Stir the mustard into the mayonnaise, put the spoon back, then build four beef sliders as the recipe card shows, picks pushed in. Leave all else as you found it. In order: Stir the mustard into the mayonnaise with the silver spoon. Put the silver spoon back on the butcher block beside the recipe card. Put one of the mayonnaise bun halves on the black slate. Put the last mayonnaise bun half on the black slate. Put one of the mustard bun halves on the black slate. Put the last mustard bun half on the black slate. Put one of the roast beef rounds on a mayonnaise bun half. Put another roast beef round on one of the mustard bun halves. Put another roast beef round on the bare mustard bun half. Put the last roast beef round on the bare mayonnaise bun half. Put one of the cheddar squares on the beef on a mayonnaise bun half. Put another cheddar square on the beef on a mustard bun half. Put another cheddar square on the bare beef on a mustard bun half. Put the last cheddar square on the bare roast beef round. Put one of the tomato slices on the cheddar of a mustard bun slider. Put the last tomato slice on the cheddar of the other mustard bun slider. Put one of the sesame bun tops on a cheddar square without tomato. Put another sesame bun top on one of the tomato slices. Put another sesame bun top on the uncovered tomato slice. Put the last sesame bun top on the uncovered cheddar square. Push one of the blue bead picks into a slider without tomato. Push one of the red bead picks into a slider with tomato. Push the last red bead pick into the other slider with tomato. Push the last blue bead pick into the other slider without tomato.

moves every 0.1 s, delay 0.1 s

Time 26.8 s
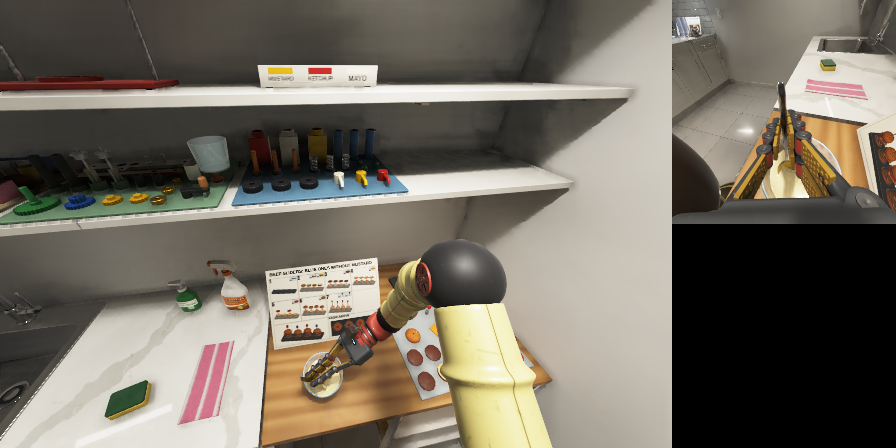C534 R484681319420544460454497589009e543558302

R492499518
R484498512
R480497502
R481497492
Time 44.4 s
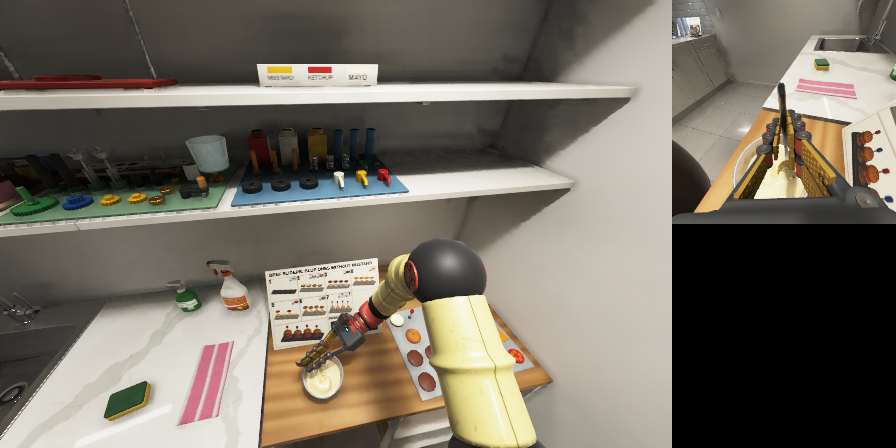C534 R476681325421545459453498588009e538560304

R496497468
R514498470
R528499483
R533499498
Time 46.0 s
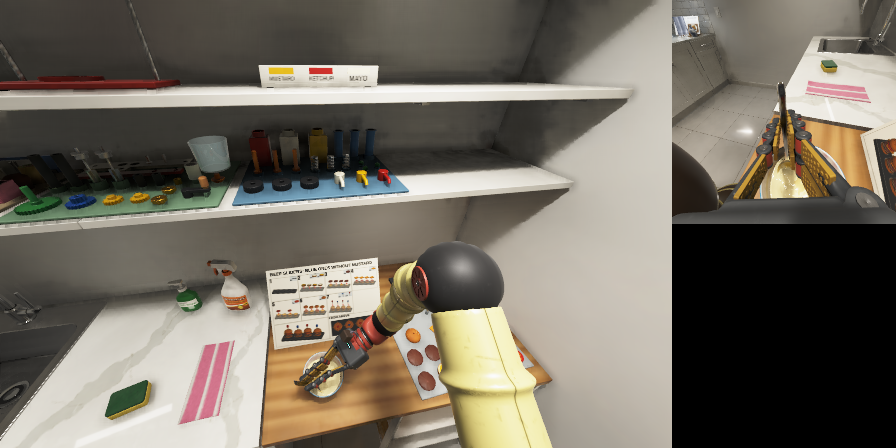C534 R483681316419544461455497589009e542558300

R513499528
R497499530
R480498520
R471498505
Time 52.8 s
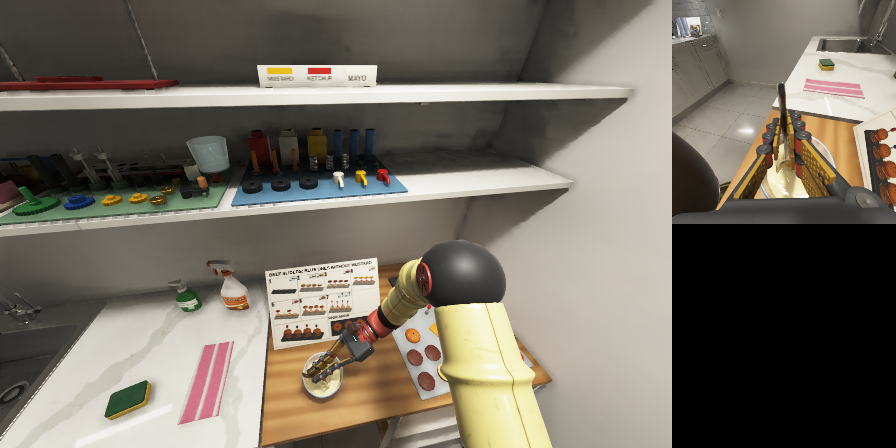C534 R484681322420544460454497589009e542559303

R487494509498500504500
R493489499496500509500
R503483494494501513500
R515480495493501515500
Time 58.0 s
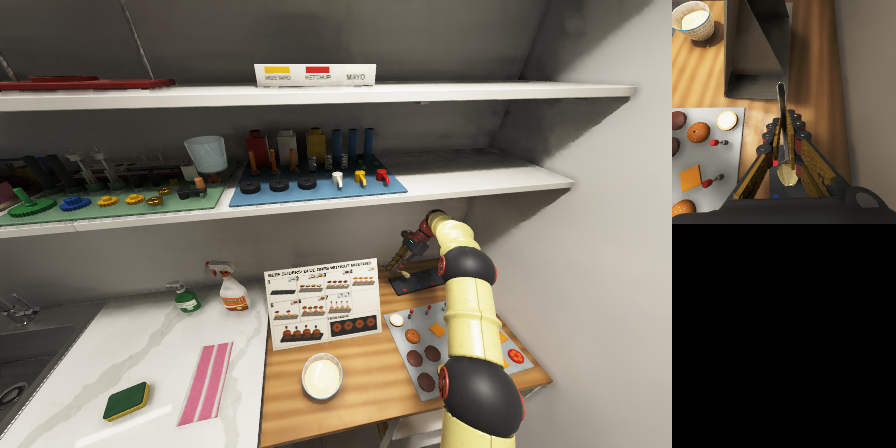C534 R558681422453588487474500597009e568590334

R449520515505503483500
R447521507504502483500
R447522502504502484500
R447521498504502485500
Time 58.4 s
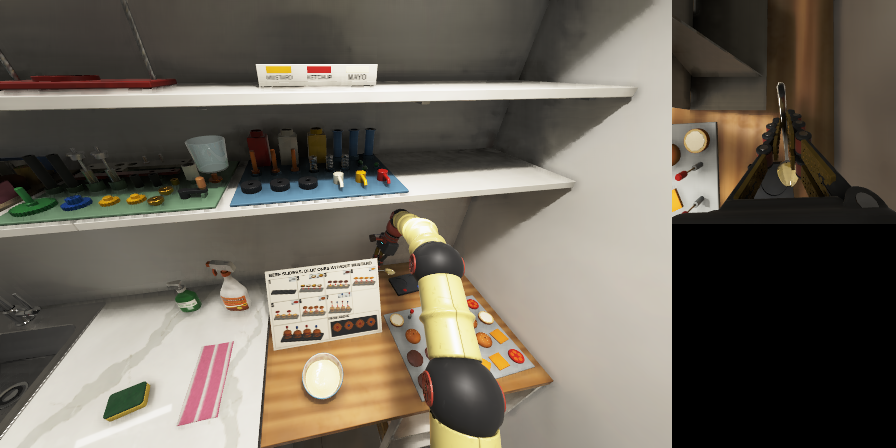C534 R537691428476597494478501598009e550586334

R446521493504502486500
R447521490504502487500
R452521487503502489500
R460521487503502491500
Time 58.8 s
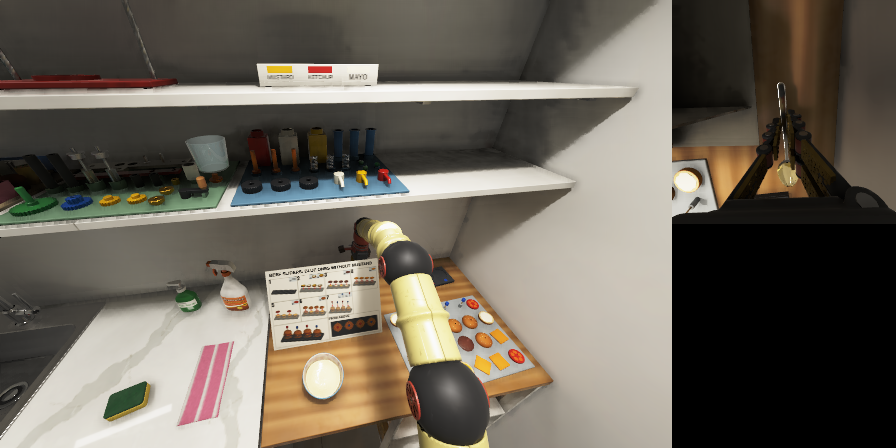C534 R516701425496600498481501598009e534585333

R474520489502502494500
R487517492501501496500
R496512495
R500508498501500500521
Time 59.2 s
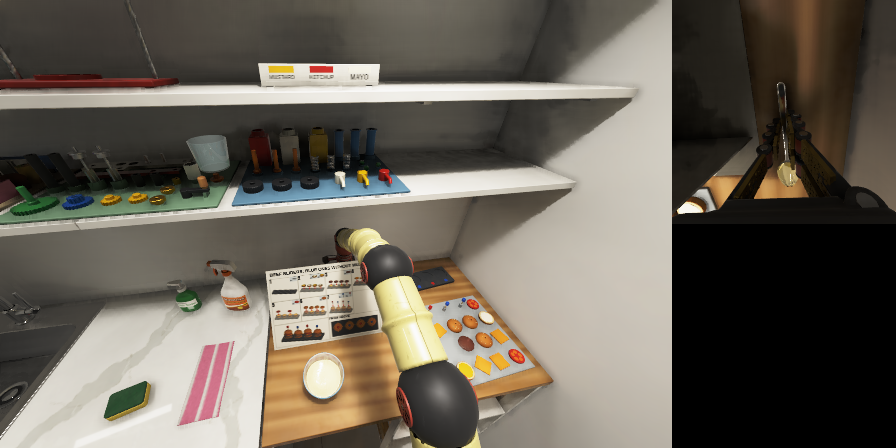C534 R508709422503600500483500599009e527587332

R501503498
R500500498
hold
hold
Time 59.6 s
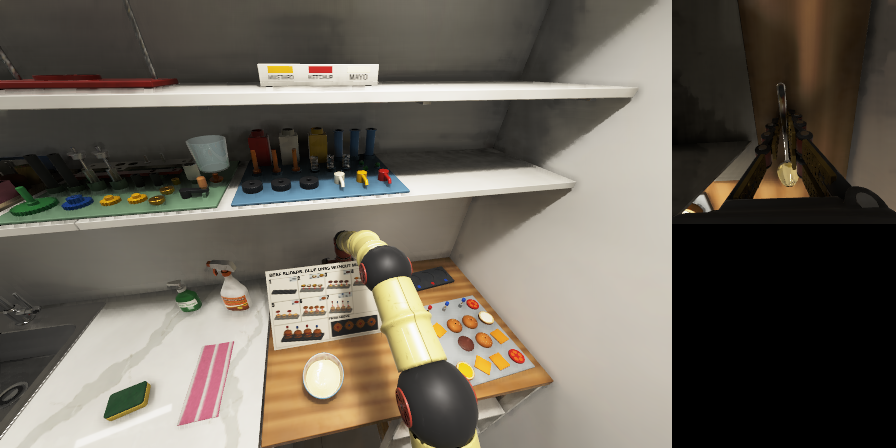C534 R508710422503600501483499599018e527588332

hold
hold
hold
hold
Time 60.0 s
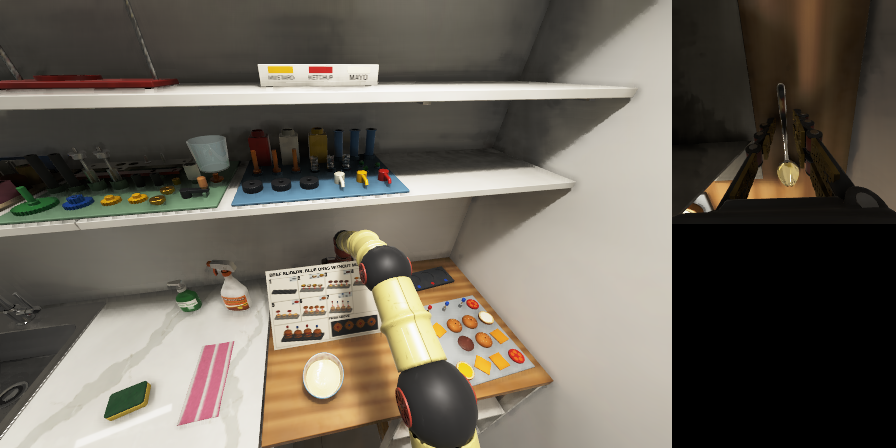C534 R508710422503600501483499599029e527588333

hold
R502492499
R503483500
R505476505
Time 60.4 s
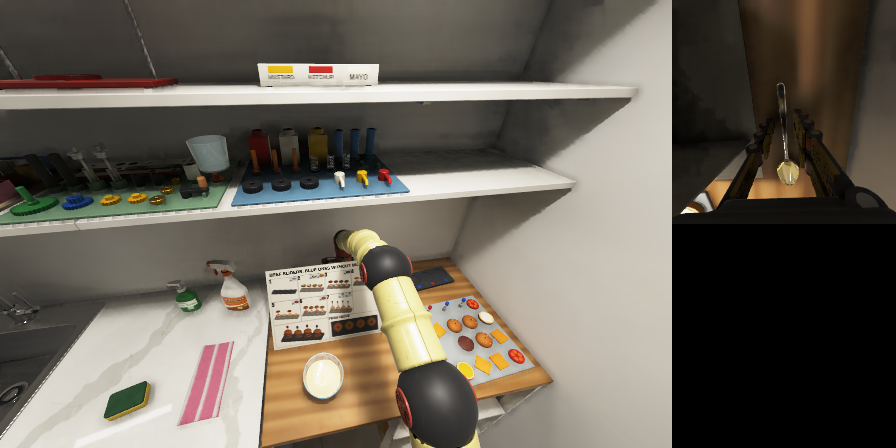C534 R508707422502600501483499599030e527586331

R507475508
R508482510
R507489509
R504495505
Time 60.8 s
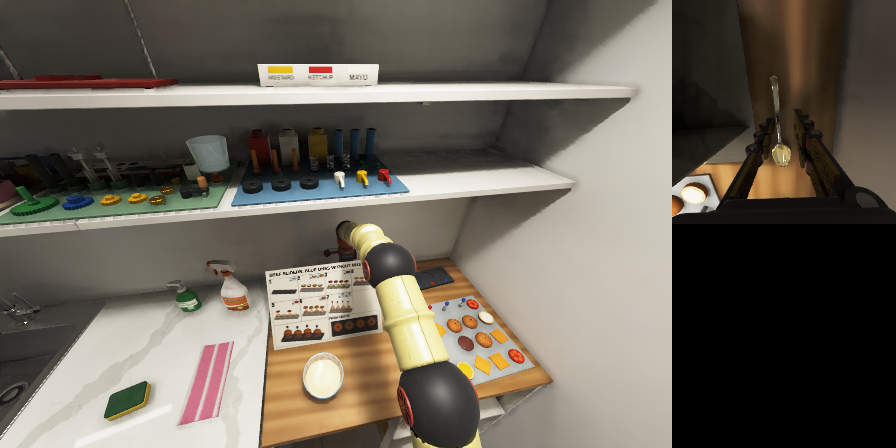C534 R511700427502600501483500599030e529586332

hold
hold
hold
hold
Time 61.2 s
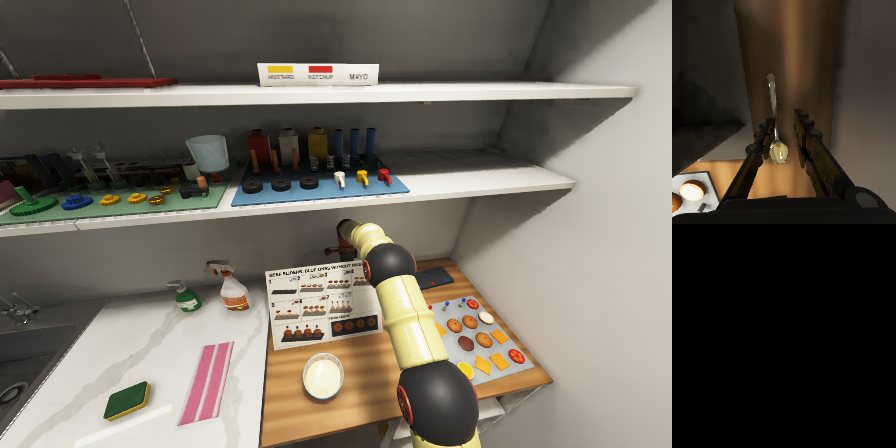C534 R511699427502600501483500599030e529586332

R501498499
R501497499
hold
R501497498
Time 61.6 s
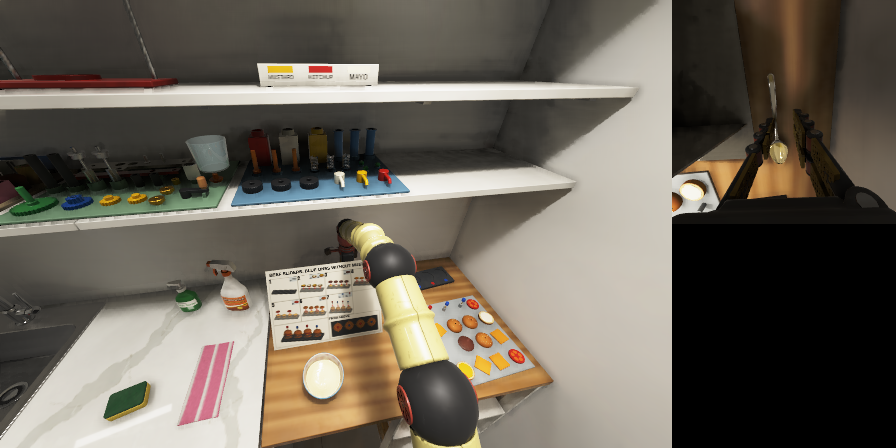C534 R511699427502600501483500599030e529586332

hold
hold
hold
hold
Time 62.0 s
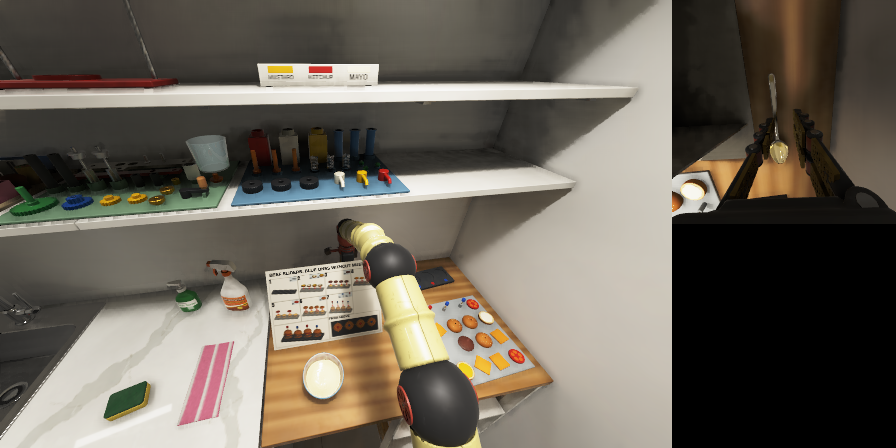C534 R511699427502600501483500599030e529586332

hold
hold
hold
hold
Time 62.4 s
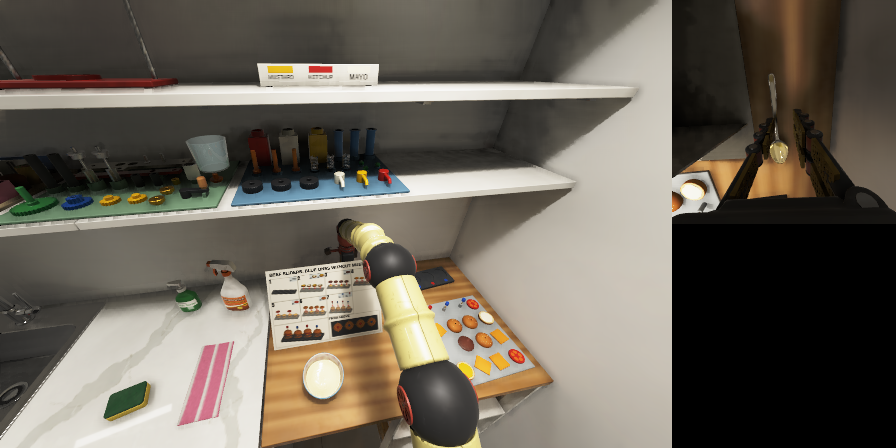C534 R511699427502600501483500599030e529586332

hold
B500498500
B501491500
B502479500
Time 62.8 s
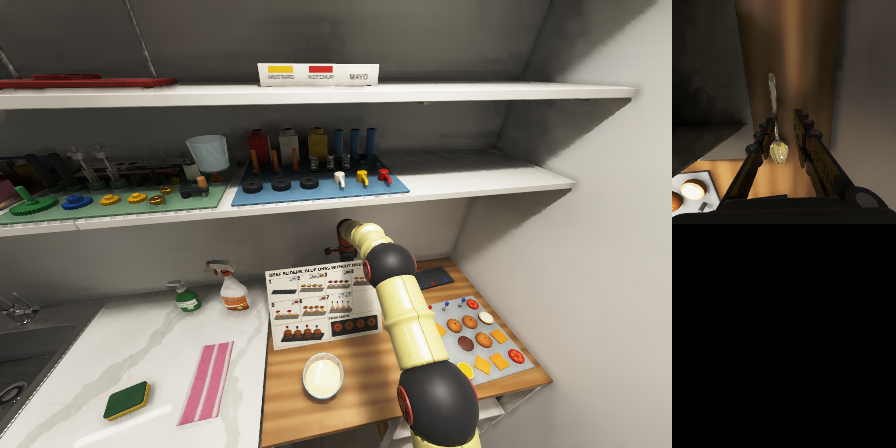C534 R512699427503600501483500599030e530586332

B504466500
B505455500
B505447499
B505440499
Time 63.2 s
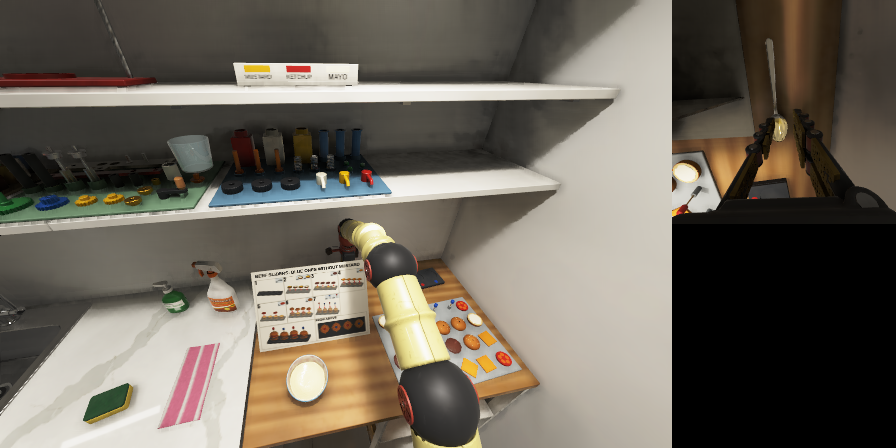C534 R512699427502600501483500599030e530586332

B506436500
B506435500
B506437499
B506441499
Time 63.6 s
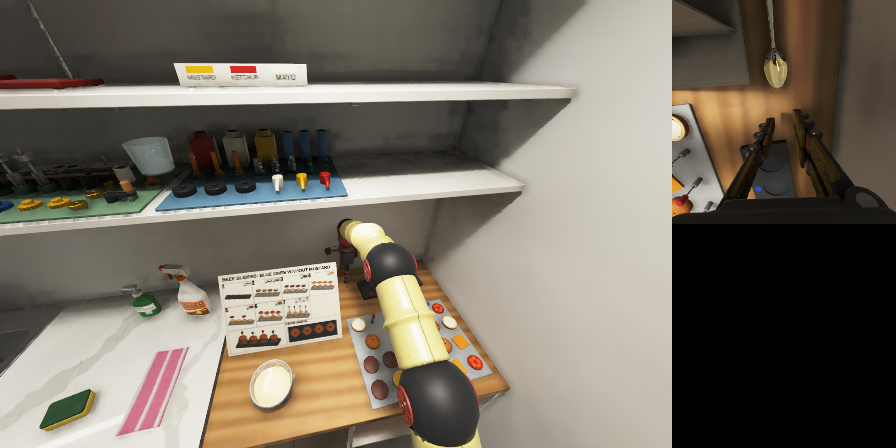C534 R511699427502600501483500599030e528586332

B505448499
B504457500
B503469500
B502481500
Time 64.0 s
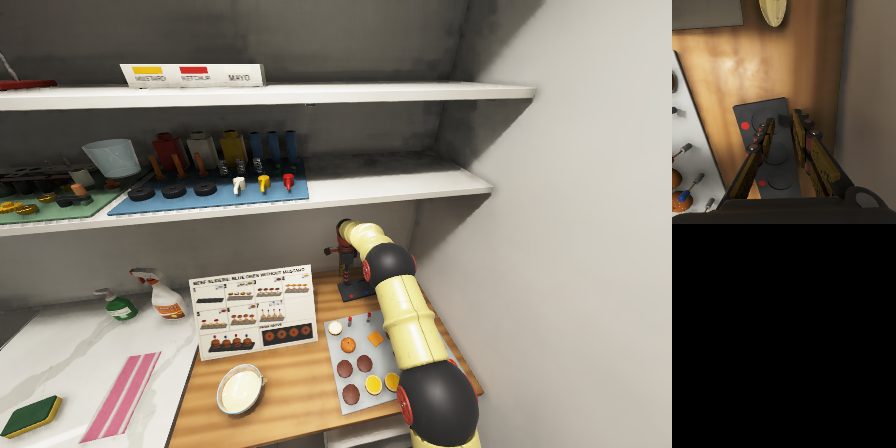C534 R510699427502600501483499599030e527586332

hold
hold
hold
R501498499
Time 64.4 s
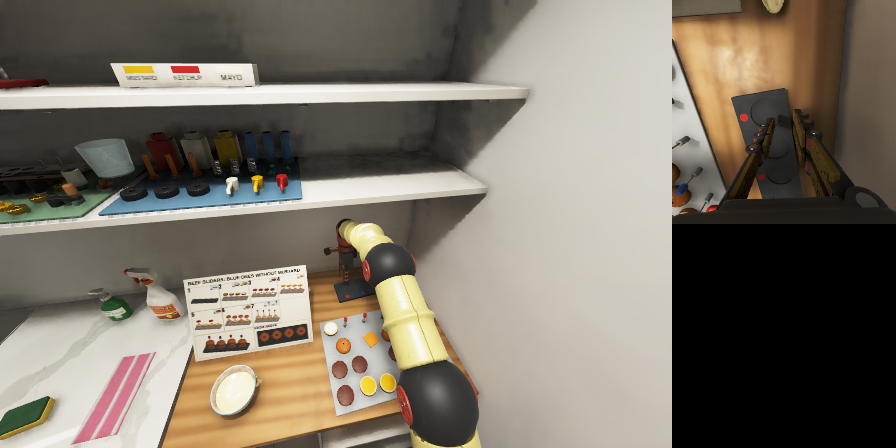C534 R511699427503600501483500599030e529586332

hold
hold
hold
hold
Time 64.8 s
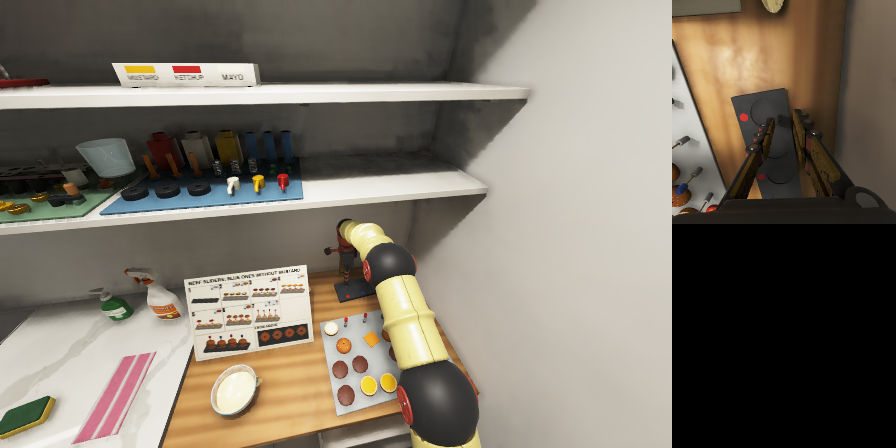C534 R511699427502600501483500599030e529586332

hold
hold
hold
hold
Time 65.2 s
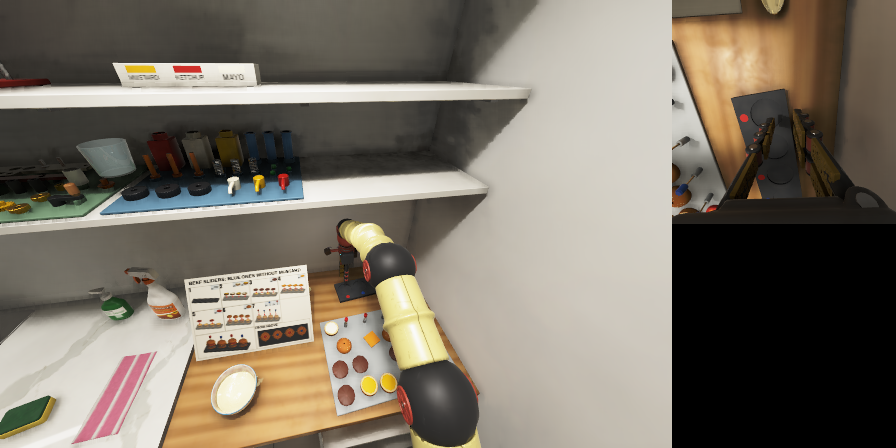C534 R511699427502600501483500599030e529586332

hold
hold
hold
hold
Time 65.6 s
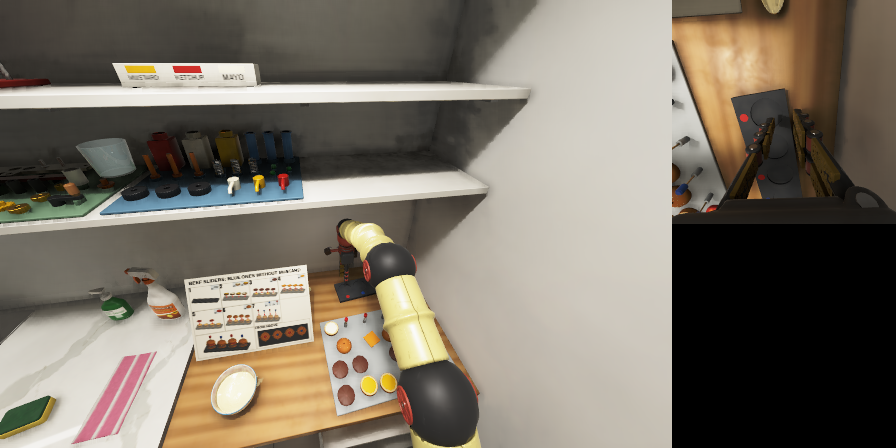C534 R511699427502600501483500599030e529586332

hold
hold
hold
hold
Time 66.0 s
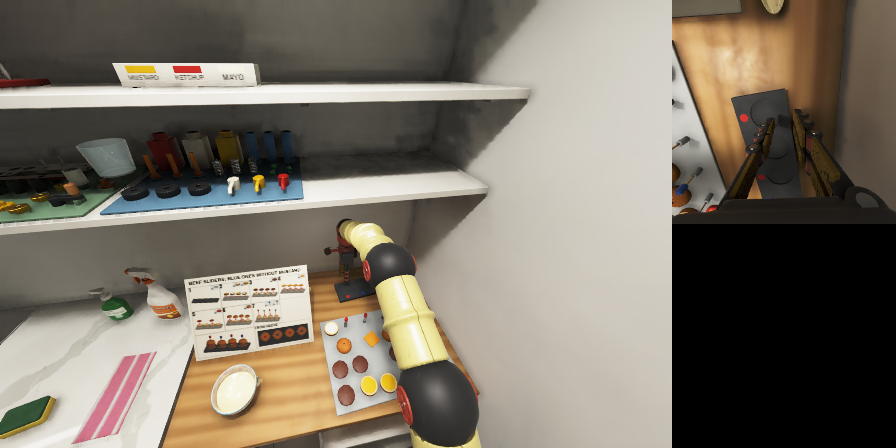C534 R511699427502600501483500599030e529586332

hold
hold
hold
hold
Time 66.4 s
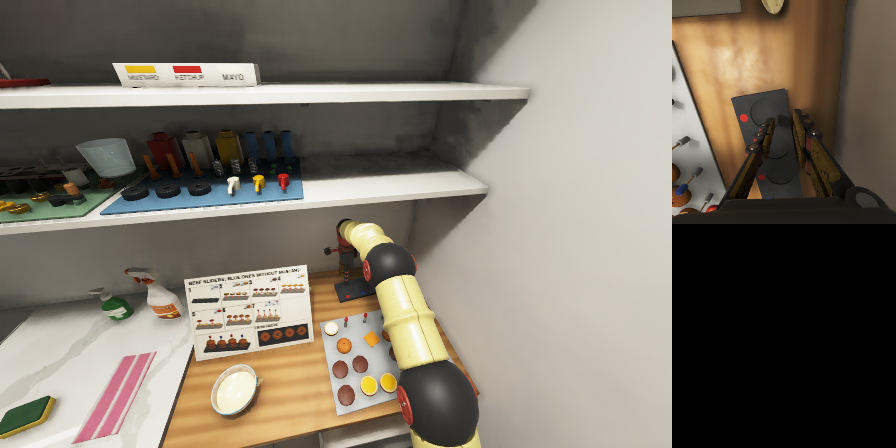C534 R511699427502600501483500599030e529586332

hold
hold
hold
hold
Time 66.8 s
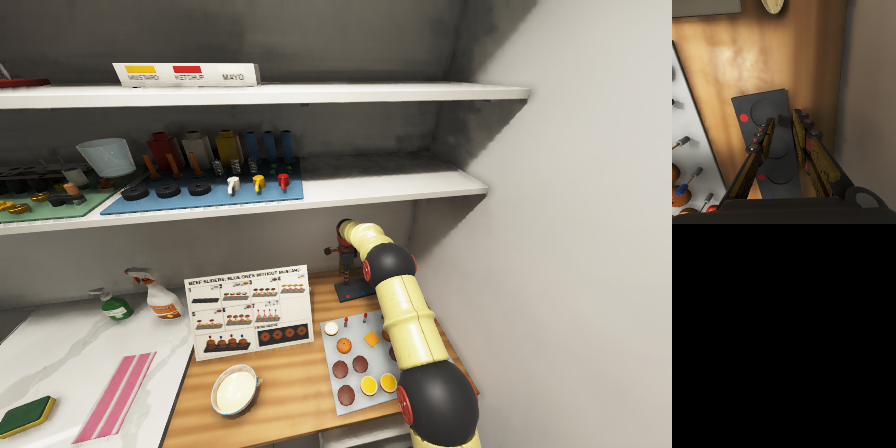C534 R511699427502600501483500599030e529586332

hold
hold
hold
hold
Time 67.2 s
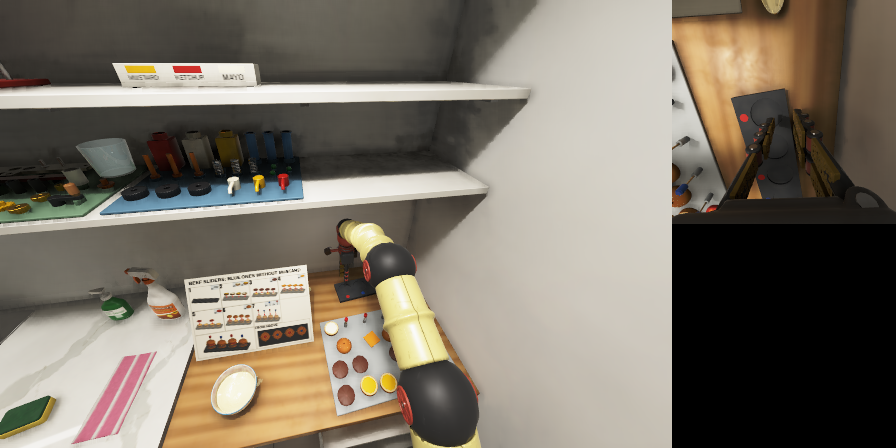C534 R511699427502600501483500599030e529586332

hold
hold
hold
hold
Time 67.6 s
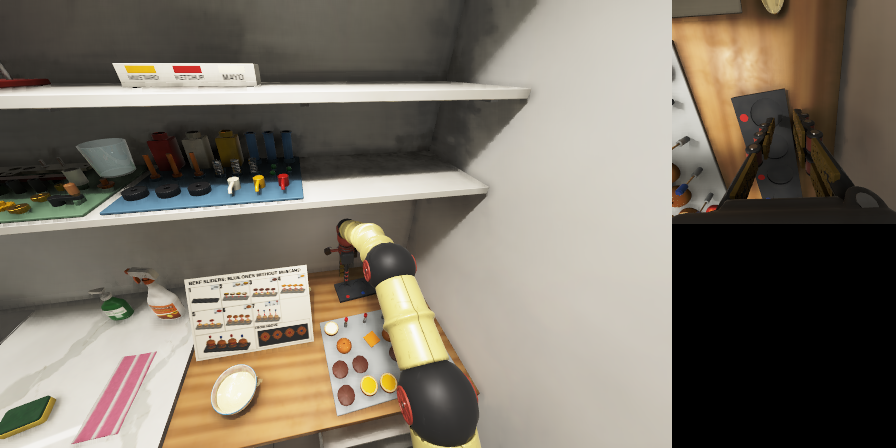C534 R511699427502600501483500599030e529586332

R501496489
R501492478500500500535
R500486465
R498482456500499500500
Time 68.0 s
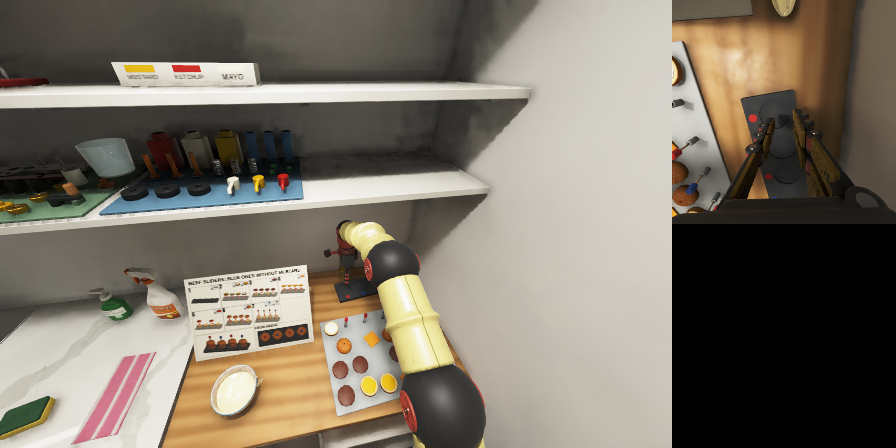C534 R510697419502600501483499599030e529578326

R495481452
R492480453499499500500
R490480455499499500500
R489482455499499500500
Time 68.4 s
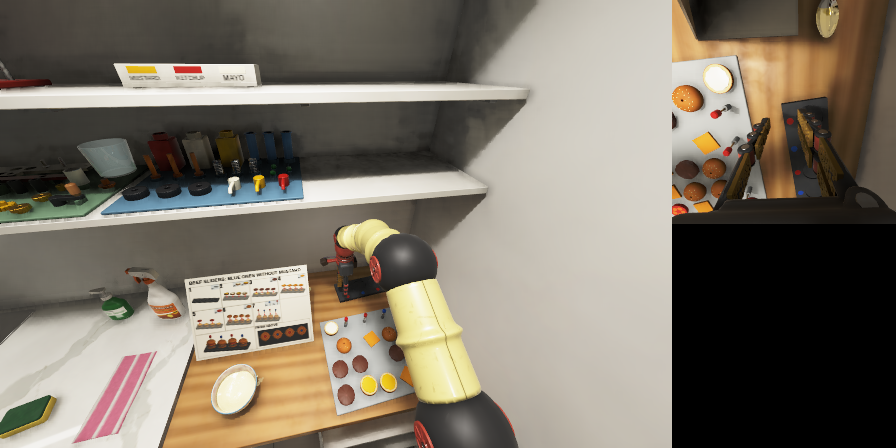C534 R507689400502600502481499598054e528563312

R488484454
R486488453499499500500
R485492456
R484497460
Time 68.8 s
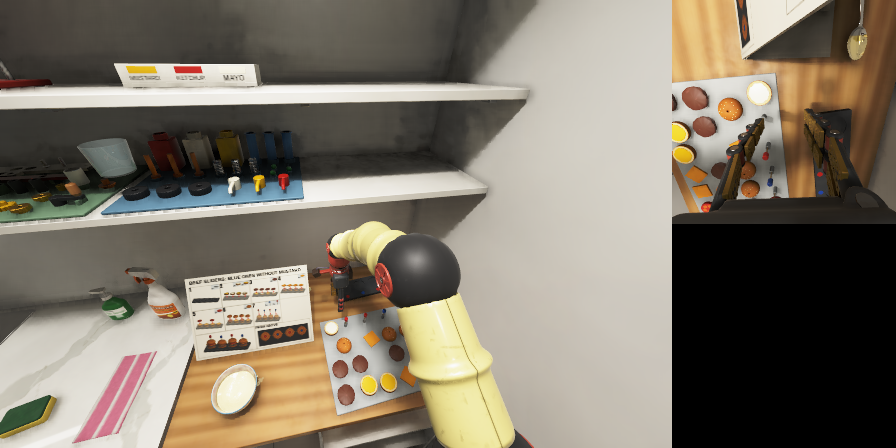C534 R500684381503600502480498598065e527554298

R486498469499499500500
R489499478
R494501487
R499503494
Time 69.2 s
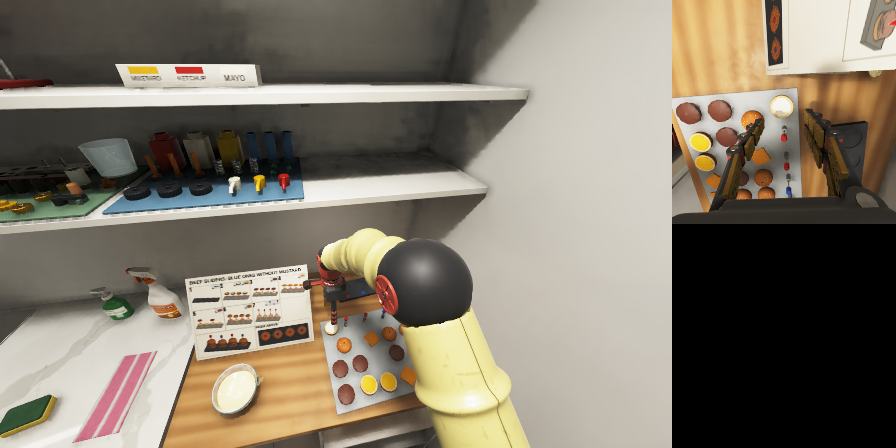C534 R495685371503600502479499598065e526551293

R501502497
hold
hold
hold
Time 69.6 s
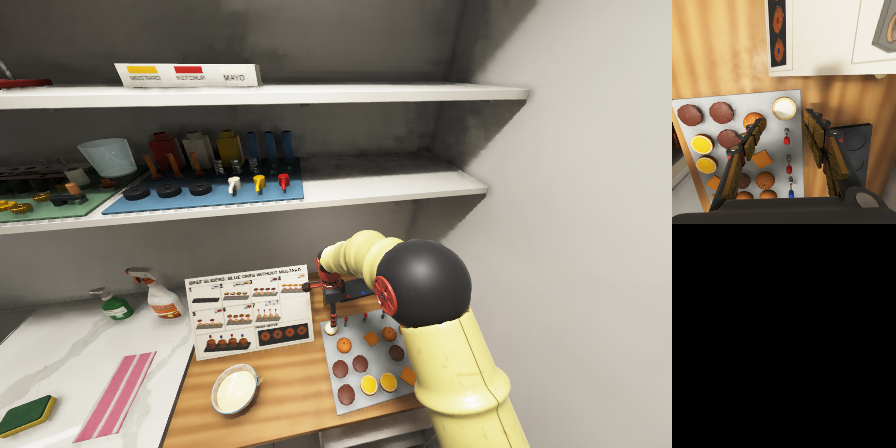C534 R495686371503600501479499598065e525551293

hold
hold
R501503500e498508505
R501512499e498516505
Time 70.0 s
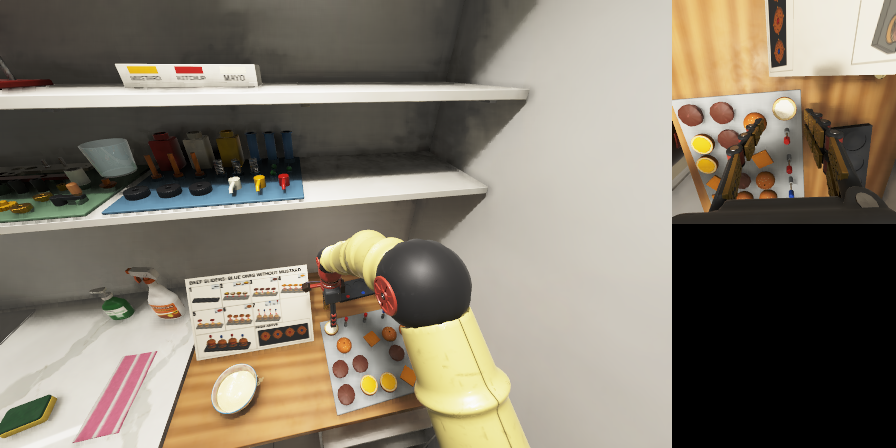C534 R495686371503600502479499598065e525551293

R501520498e498523506
R501523499e498525506
R501522500e498524506
R501519499e498523505
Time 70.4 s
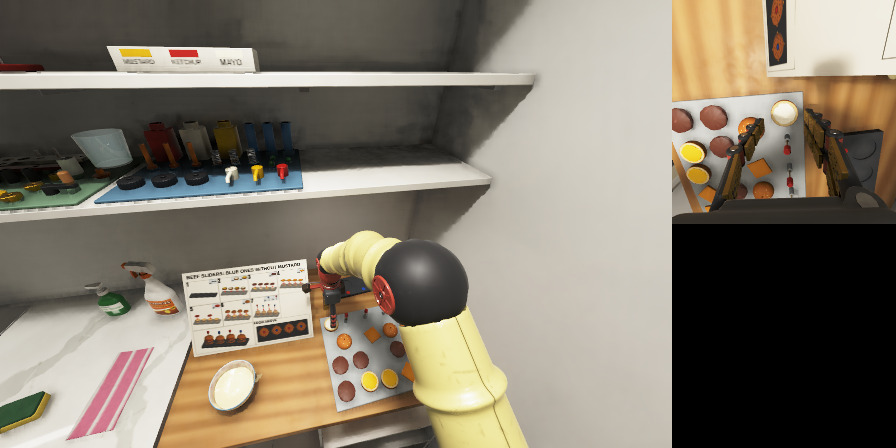C534 R495688371503600501479499598065e525552294

R501514499e499520502
Re500515501
R501500499
hold
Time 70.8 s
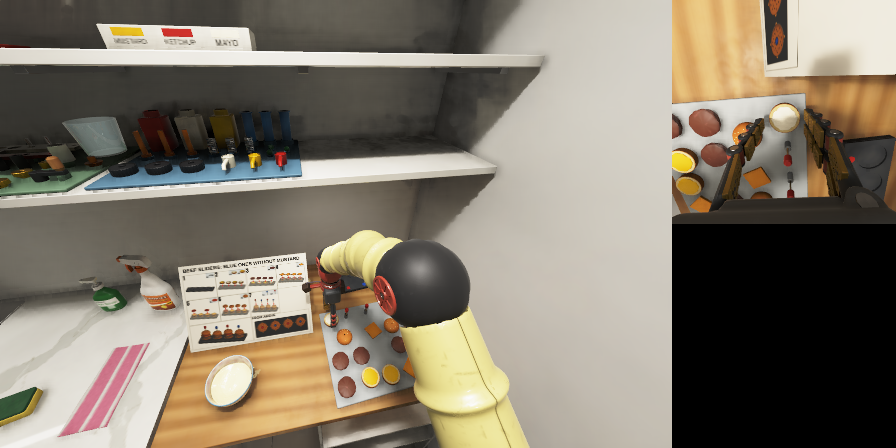C534 R495685371503600501479499598065e525551293

hold
hold
R502506499
R502513499
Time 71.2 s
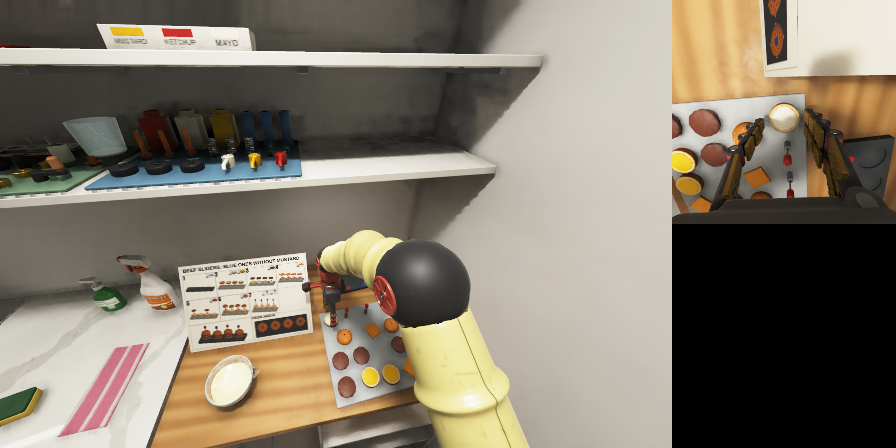C534 R495687371503600501479499598065e525552294

R502514499499500500500
R501509500
hold
hold
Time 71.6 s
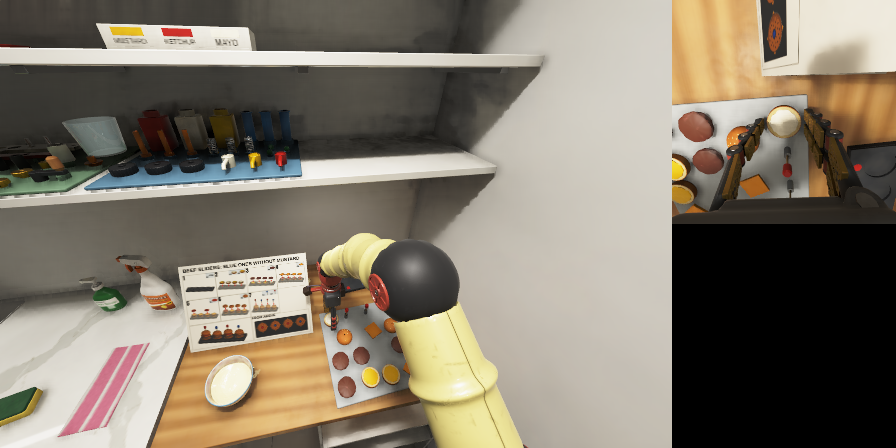C534 R495692371503600500479500598065e524554296

R501498498501500500487
hold
hold
hold
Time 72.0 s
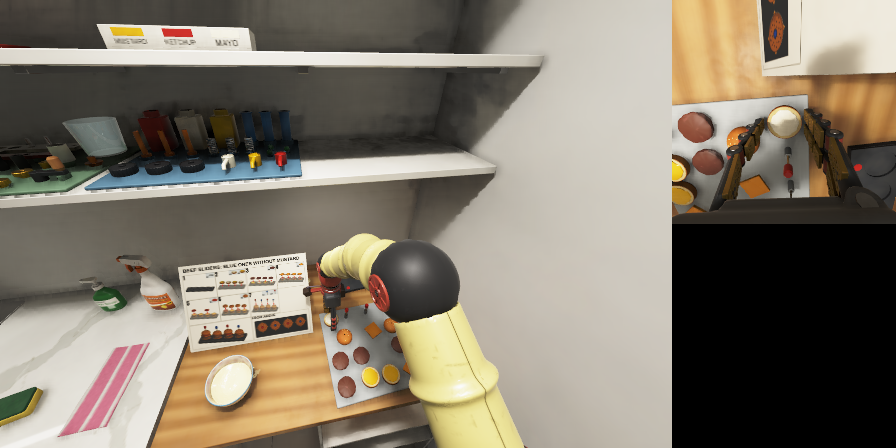C534 R495692371503600501479500598065e524554296

R501499500
hold
hold
hold
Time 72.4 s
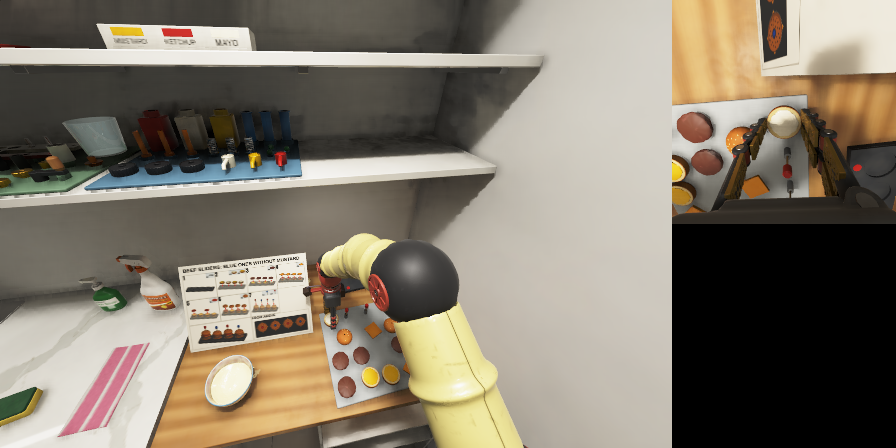C534 R495692371503600501479500598054e524554296

hold
hold
R501491499
R502481500
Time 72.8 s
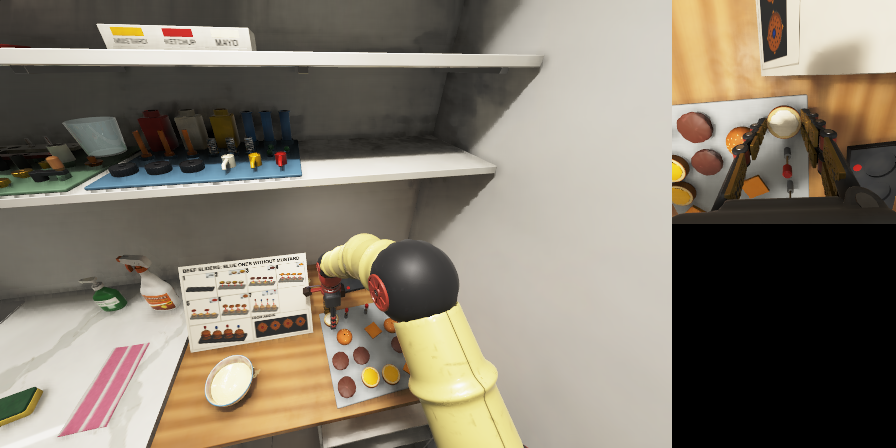C534 R495691371503600501479500598054e524554296

R504469503
R507463507
R511468516
R516480525
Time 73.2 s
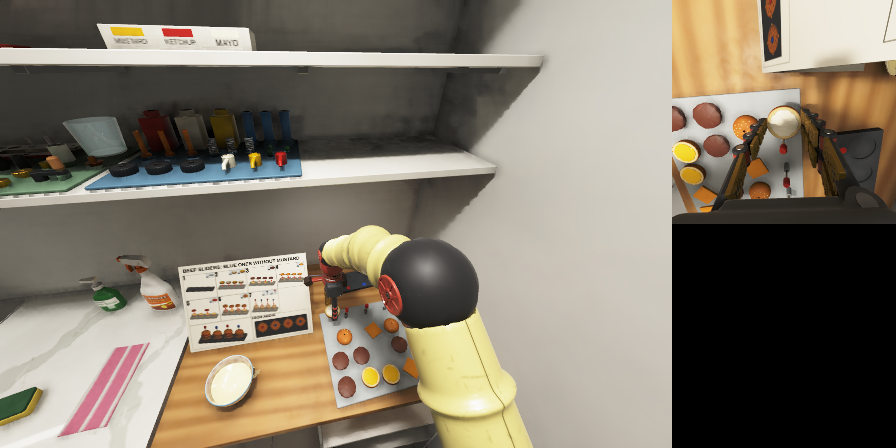C534 R498678375503600502479499598054e527550293

R522491535499499500500
R527496542
R529498545
R528497545501499500500
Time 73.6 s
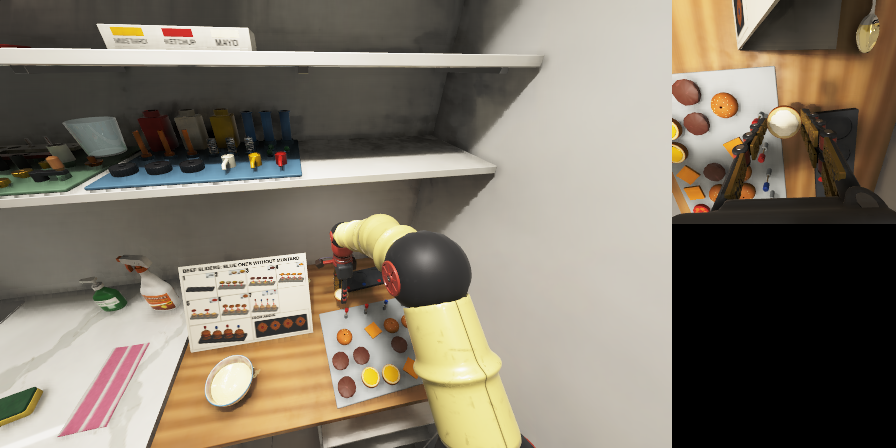C534 R508676392502600500478501598054e530555303

R528499544
R529501544
R529505543
R527508541501499500500
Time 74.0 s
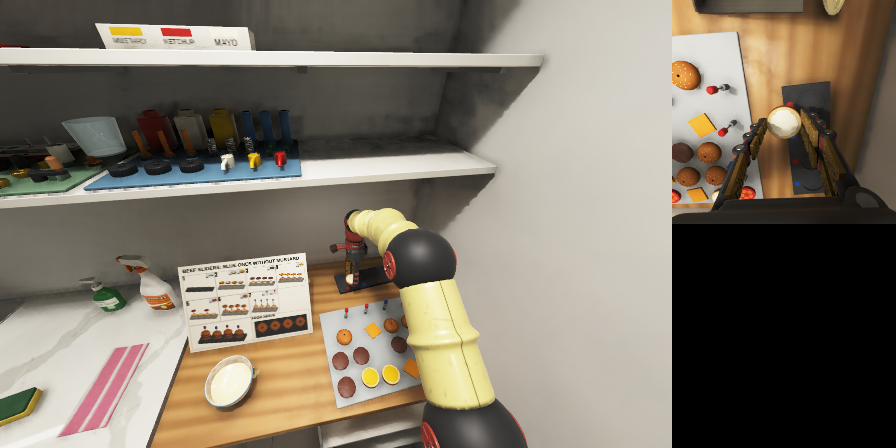C534 R520677411502600500478501597054e535565316

R524513536
R520515529
R512516518
R505514507
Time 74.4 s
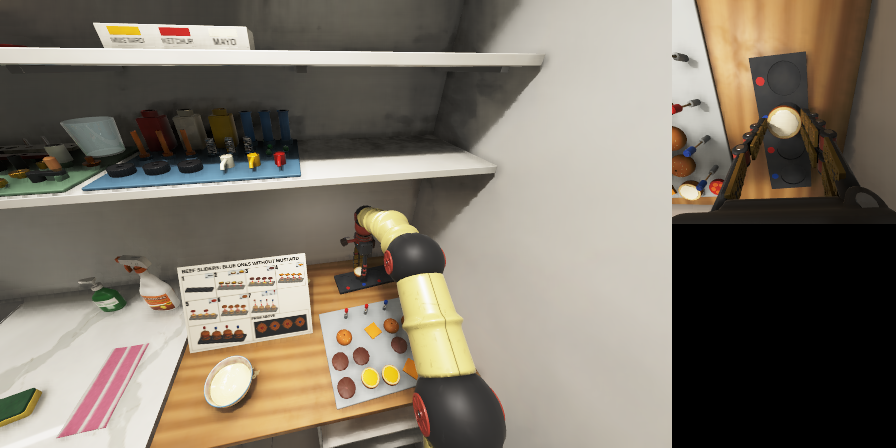C534 R528684423502600500477501597054e537575326

R501511501
R500507500
R500504499
hold
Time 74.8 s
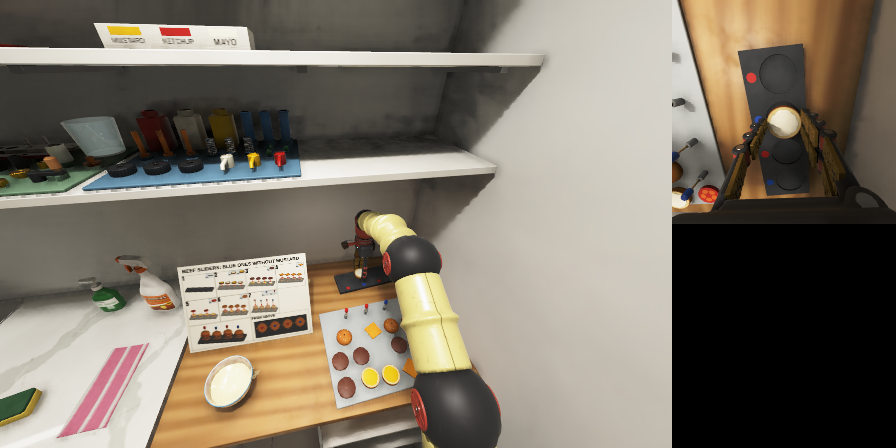C534 R528688424502600501477500597054e538577328

hold
hold
R501502498
R501506497
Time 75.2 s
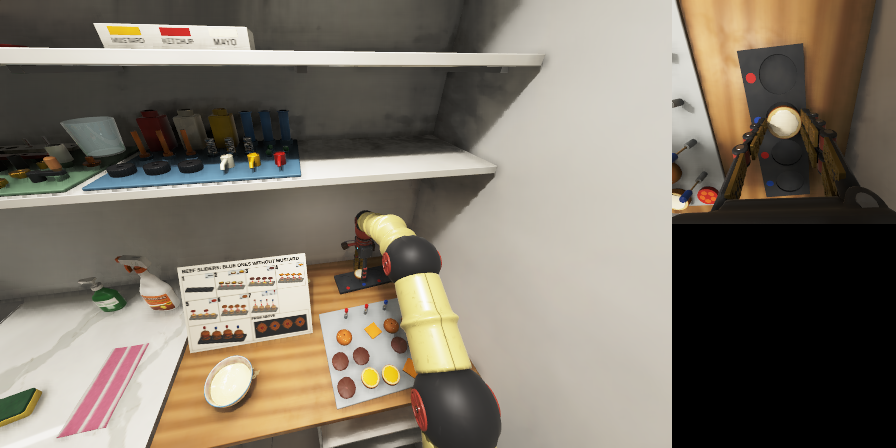C534 R528688424502600501477500597054e537577328

R501507497
R501505498500500500511
R501503498
hold
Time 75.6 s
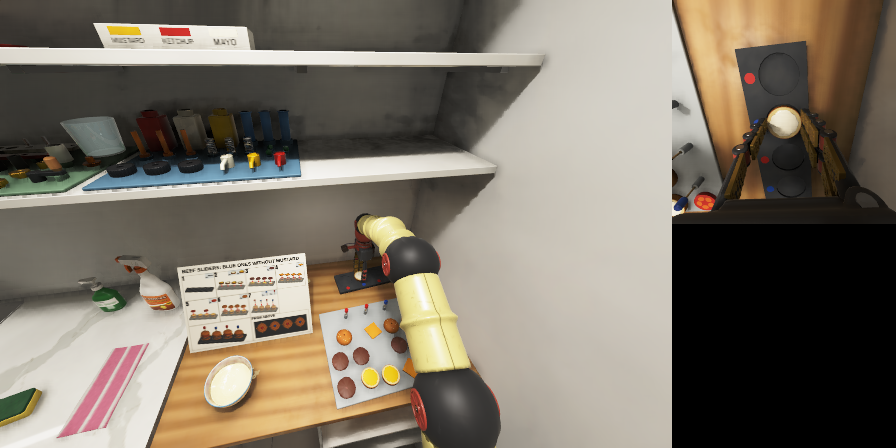C534 R528691424503600501477500597054e537578328

hold
hold
hold
hold
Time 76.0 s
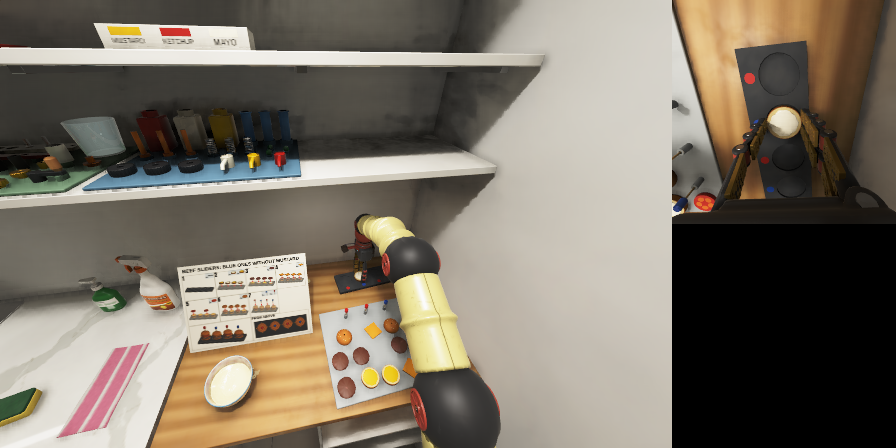C534 R528691424503600501477500597056e537578328

hold
hold
hold
hold
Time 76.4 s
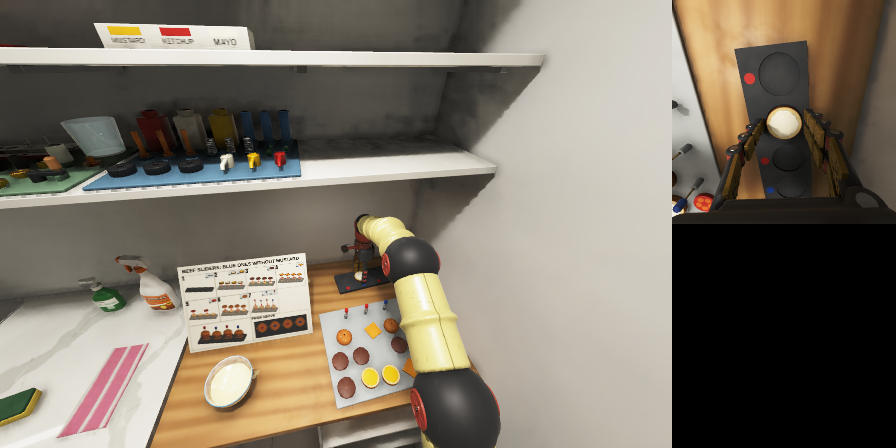C534 R528692424503600501477500597066e537578328

hold
hold
hold
hold
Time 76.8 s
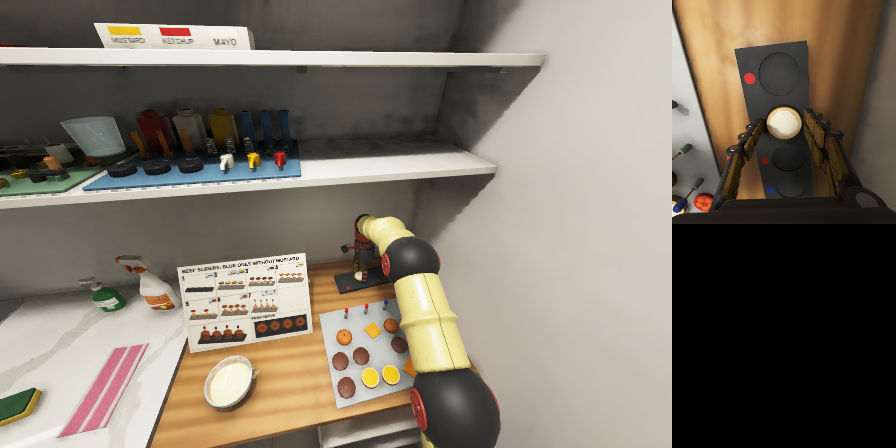C534 R528692424503600501477500597065e537578328

hold
R502489498
R505479496500499500500
R513470489501497500500
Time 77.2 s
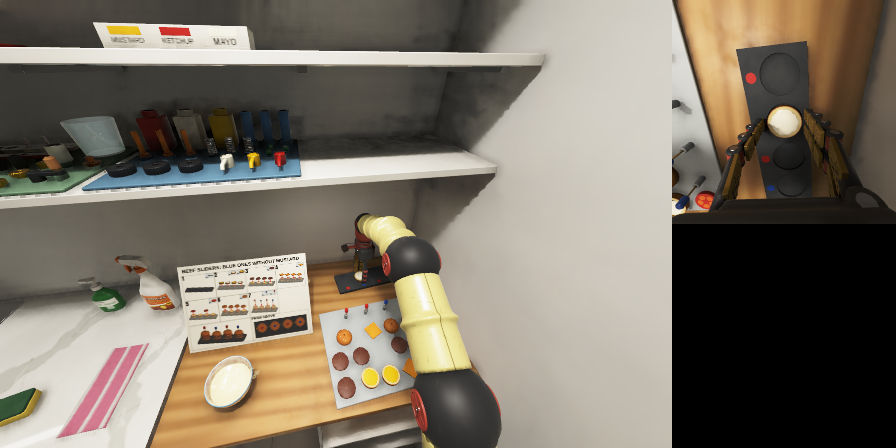C534 R529688423503600501476500597065e538576326

R522468479500494500500
R532472471500489500500
R539480467500485500500
R543488464499482500500
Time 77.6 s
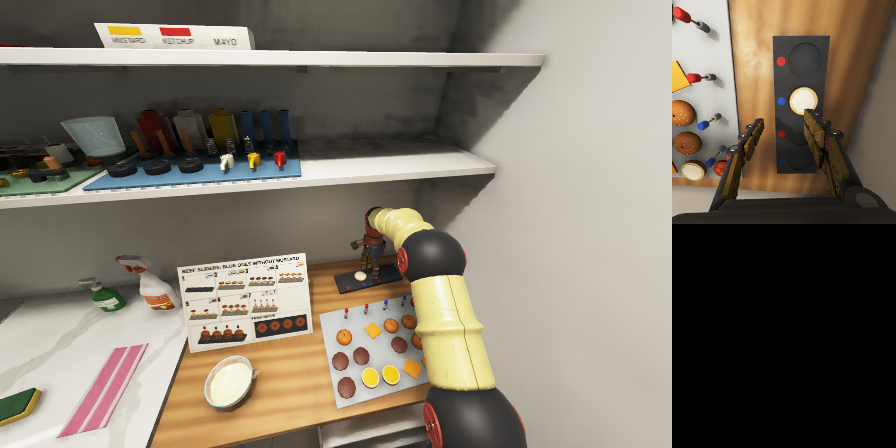C534 R541677412502600502462499592065e544564316

R544491464499482500500
R543495462499482500500
R543496461499482500500
R543499460499482499500
